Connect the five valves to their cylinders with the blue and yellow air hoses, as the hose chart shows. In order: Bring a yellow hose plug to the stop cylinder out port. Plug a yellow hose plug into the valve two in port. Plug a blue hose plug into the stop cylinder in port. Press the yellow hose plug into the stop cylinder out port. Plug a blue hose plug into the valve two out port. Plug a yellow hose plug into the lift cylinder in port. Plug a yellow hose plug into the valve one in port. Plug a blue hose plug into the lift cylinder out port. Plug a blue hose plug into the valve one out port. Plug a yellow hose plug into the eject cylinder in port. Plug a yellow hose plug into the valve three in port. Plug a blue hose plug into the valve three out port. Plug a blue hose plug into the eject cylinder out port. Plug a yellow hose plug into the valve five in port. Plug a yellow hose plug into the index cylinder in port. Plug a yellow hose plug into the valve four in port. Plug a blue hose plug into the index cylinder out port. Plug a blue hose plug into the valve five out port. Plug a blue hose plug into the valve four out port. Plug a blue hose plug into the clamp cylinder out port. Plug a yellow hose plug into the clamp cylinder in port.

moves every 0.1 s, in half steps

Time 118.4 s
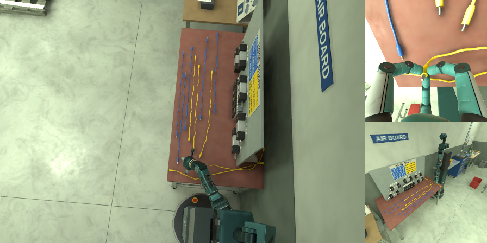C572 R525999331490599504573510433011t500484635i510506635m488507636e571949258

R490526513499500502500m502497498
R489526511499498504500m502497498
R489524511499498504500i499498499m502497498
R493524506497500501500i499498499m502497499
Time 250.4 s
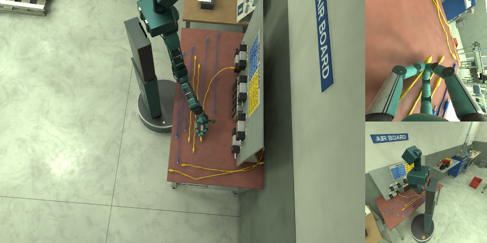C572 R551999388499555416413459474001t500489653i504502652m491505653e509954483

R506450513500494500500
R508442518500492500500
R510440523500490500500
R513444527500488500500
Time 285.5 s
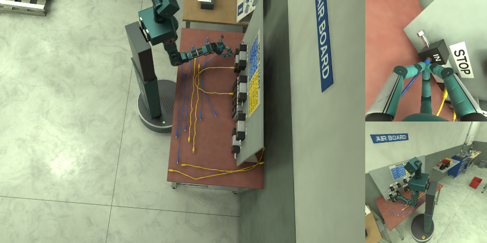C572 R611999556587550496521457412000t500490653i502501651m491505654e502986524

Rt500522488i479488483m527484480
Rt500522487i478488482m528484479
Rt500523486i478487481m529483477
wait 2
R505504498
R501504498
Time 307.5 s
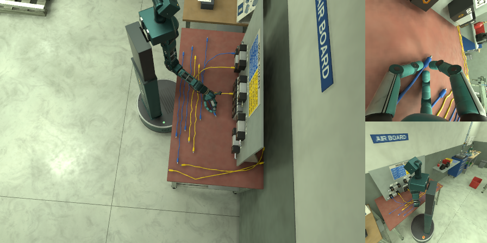C572 R576999438535554424432458440015t500484653i514508652m487508652e494987516

R500502500
hold
hold
hold
Rt500499500
hold
hold
R500502500
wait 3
Rt500504500i496498500m504498500
R500504500
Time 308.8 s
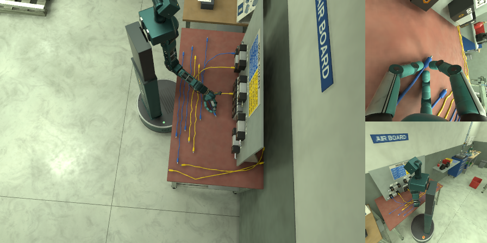C572 R576999438535554423432459440015t500484652i514508652m487508652e494987515

R500506500t500504500i496497500m504498500
Rt500504500i495497500m504498500
Rt500504500i495497500m504498500
Rt500505500i495497500m505497500
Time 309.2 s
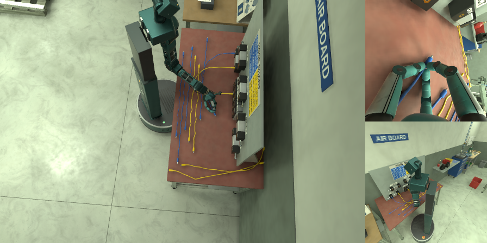C572 R576999438535554423432459440005t500489653i508505653m490506653e494987516

Rt500501500i495497500
Ri495497499m501499499
Rt500503499m503498498
Rt500508497i492496495m510494495
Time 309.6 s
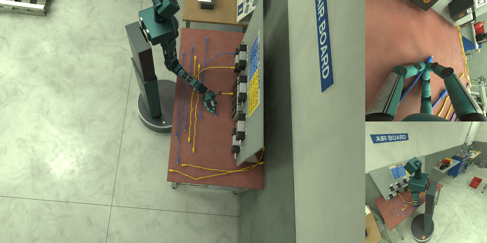C572 R576999438535554423432459440002t500489653i505503654m490506654e494987516

Rt500509496i492495494m511494494
hold
hold
R500500500
R500496500
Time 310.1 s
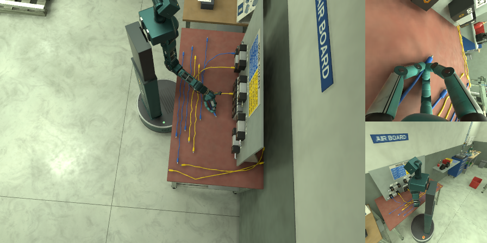C572 R576999438535554423432459440000t500490653i504503652m491505654e494987516

R500490500
R500488500
R500490500i492495495m511494494
hold
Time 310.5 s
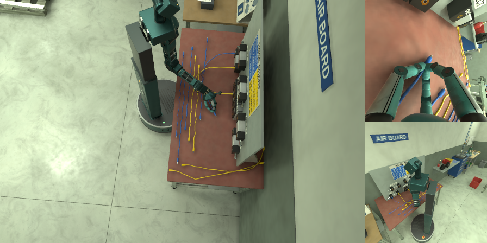C572 R576999438535554424432459440000t500490653i504502652m491505654e494987516

hold
hold
hold
hold
hold
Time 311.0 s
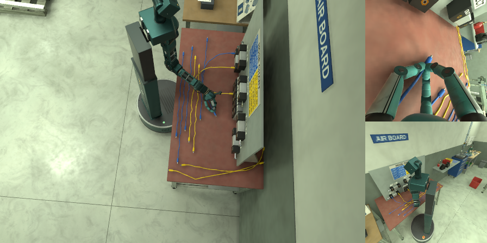C572 R576999438535554424432459440000t500490653i504502652m491505654e494987516

hold
hold
hold
hold
hold
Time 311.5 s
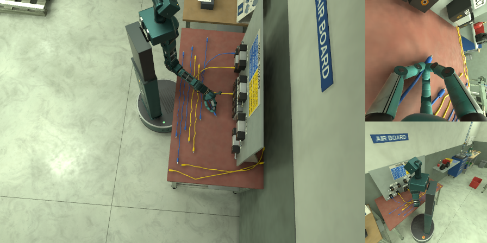C572 R576999438535554424432459440000t500490653i504502652m491505654e494987516

hold
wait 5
R502494501500496500500
R504486501500492500500t500509496
R503474503502486501500
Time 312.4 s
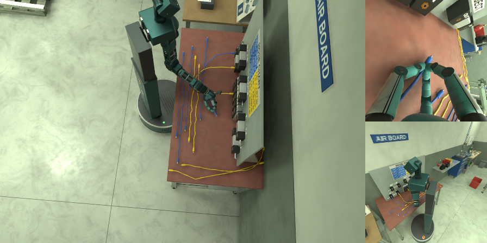C572 R576999439537554425434459438000t500490653i504502652m491505654e494987516

R503466508501478503500
R506460511501472503500
R508458512500468500500
R510462513499468497500i491495495m512493494
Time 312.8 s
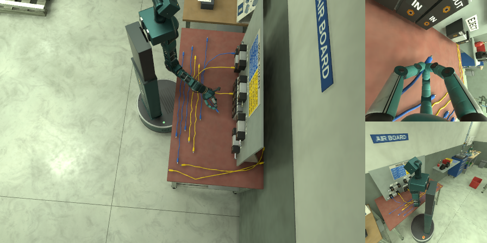C572 R578999441550555433447458426000t500490654i504502652m491505654e494987515

R511468515498466499500i492495495m511494494
R512472518498466499500
R513474520499466497500m512493493
R516478524501464498500m511494494
